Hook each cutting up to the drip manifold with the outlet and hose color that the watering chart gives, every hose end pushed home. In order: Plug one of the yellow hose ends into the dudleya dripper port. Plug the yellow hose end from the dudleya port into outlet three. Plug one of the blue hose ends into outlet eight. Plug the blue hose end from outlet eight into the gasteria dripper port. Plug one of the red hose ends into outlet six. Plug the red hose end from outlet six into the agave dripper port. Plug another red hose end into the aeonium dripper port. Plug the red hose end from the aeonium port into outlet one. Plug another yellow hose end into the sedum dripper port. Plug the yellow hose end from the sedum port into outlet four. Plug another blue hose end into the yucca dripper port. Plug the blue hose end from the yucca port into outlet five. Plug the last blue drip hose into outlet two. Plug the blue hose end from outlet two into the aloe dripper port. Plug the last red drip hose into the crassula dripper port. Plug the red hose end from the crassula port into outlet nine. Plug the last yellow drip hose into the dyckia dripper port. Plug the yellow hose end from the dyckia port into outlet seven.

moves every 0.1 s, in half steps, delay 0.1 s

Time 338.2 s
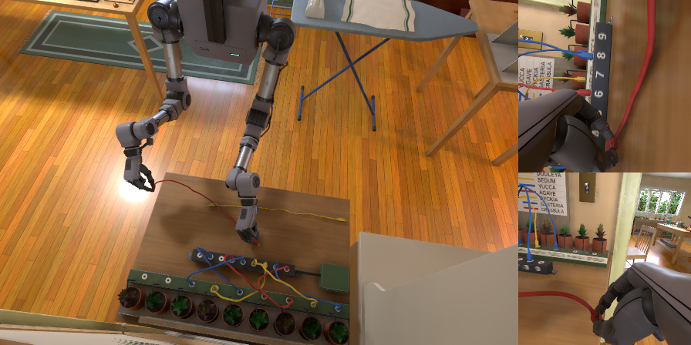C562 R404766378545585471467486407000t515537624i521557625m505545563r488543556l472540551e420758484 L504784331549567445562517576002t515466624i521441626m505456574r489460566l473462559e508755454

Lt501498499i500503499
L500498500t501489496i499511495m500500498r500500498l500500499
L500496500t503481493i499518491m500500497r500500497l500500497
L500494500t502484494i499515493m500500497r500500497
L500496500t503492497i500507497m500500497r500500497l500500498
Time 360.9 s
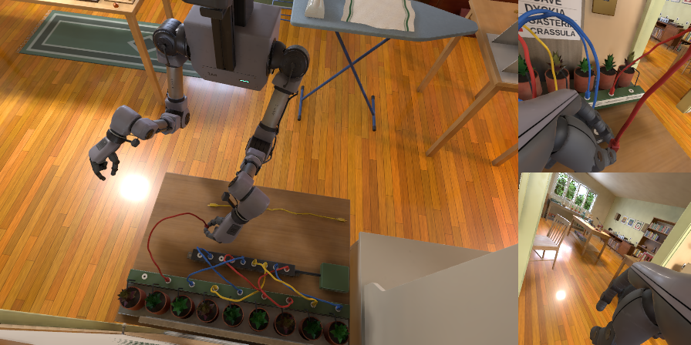C562 R362743385488594467422471445010t515529624i522564626m505543574r489540566l473538559e413762467 L454751335441572535530479593000t514464624i521445626m505455563r488457556l472460551e500747414

B489434475
B489436476
Lt507477491 B490441477
B491445479
B493453482
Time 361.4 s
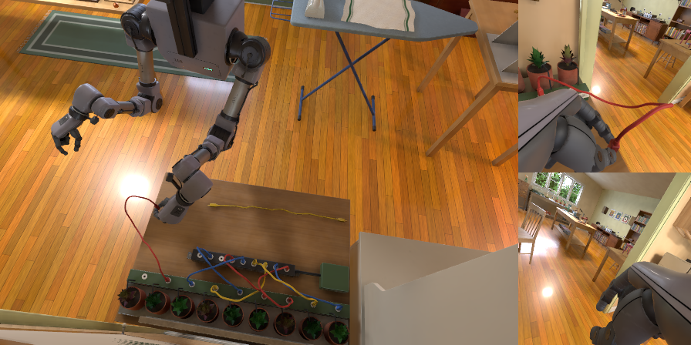C562 R327743408486594468418471451010t515529624i522564626m505543574r489540566l473538559e387762484 L415751351444572540537479590000t514464624i521445626m505455563r488457556l472460551e470747424

B495463486
B496471489
B497481493
hold
hold
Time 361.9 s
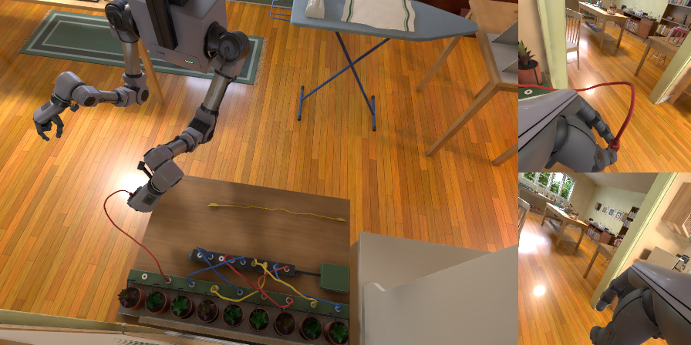C562 R309743422484594468416471455010t515529624i522564626m505543574r489540566l473538559e370762497 L394751362445572542541479589000t515465624i521445626m505455563r488457556l472460551e450747433

hold
hold
hold
hold
hold
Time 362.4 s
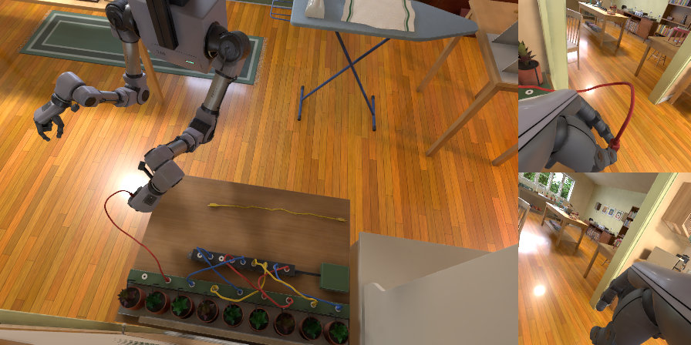C562 R310743421484594468416471455010t515529624i522564626m505543574r489540566l473538559e370762496 L395751361445572542541479589000t515465624i521445626m505455563r488457556l472460551e450747433

hold
hold
hold
hold
hold
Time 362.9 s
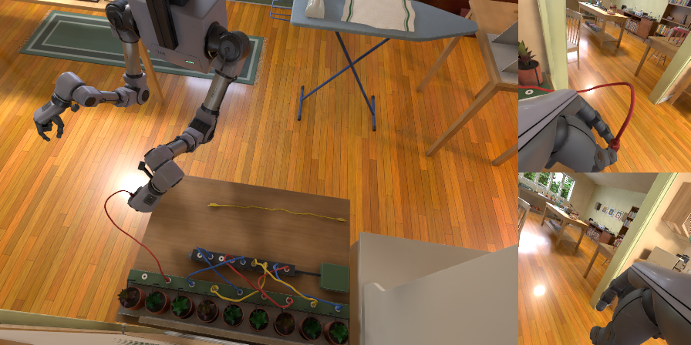C562 R310743421484594468416471455010t515529624i522564626m505543574r489540566l473538559e370762496 L395751361445572542541479589000t515465624i521445626m505455563r488457556l472460551e450747433

L518502491500486500500
L540504484500470500500
L563510479500452500500
L577512473500438500500
L591514468500428500500
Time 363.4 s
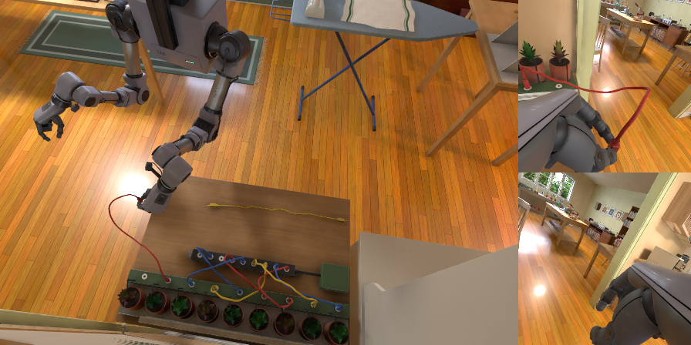C562 R310743421484594468416471455010t515529624i522564626m505543574r489540566l473538559e370762496 L407753356435572523510479597000t515465624i521445626m505455563r488457556l472460551e455752439

L597512465500422500500
L594514466500422500500
L594514466501420498500
L595516464501418498500
L592514462499418497500
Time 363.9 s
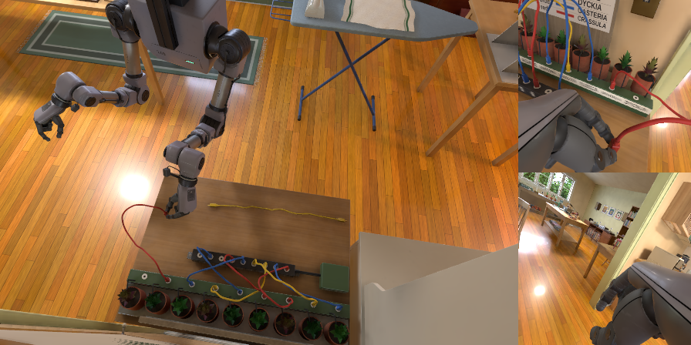C562 R310743421484594468416471455010t515529624i522564626m505543574r489540566l473538559e370761496 L432756345436572475444478580000t515465624i521445626m505455563r488457556l472460551e460757447

L588514460499418497500
L585516458498418499500
L569522450498422499500
L547526443501426498500
L520528445501438498500
